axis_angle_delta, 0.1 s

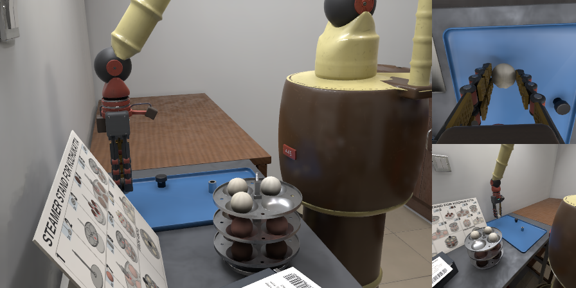R 644 -57 90, 1 0 -100, -17 -99 0, 38. Camera 800 911 490, -37 -88 -31, -92 39 -2

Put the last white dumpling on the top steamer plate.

position: -2.3 3.4 3.5; rotation: 0.11 0.99 0.03 0.6; gripper: 3.4
